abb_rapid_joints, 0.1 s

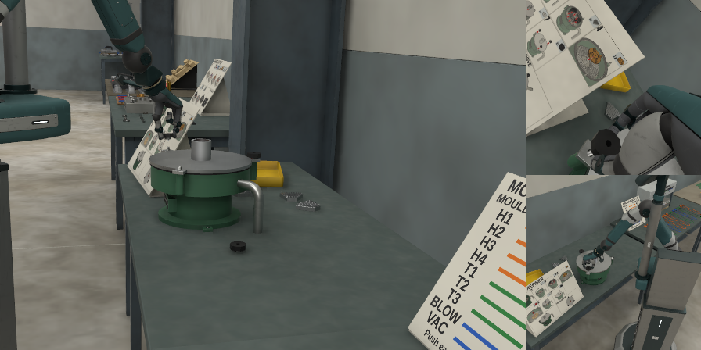R joints -87 31 118 -6 0, 72 536 204, 0 0 -100, 5 100 0, 18, tips 16 24 124, 16 68 125, 6 45 63. Torso joints 705. Base. Camera 1327 -569 482, -62 75 -23, 76 64 4
MoveAbsJ [-87.1,31.4,117.8,-6.1,-0.1], vmax, fine, tool0;
g_MoveTo 17.6;
Set_thumb [15.6,24.0,124.4];
Set_index [15.5,67.9,125.5];
Set_middle [6.5,45.3,62.6];
Set_torso [705.0];
Set_base [0.0,0.0,0.0];

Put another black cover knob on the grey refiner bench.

MoveAbsJ [-85.8,28.6,120.1,-5.6,-0.1], vmax, fine, tool0;
g_MoveTo 2.5;
Set_thumb [17.2,47.4,117.1];
Set_index [18.9,43.7,117.4];
Set_middle [6.5,45.4,62.4];
Set_base [0.1,0.0,0.0];
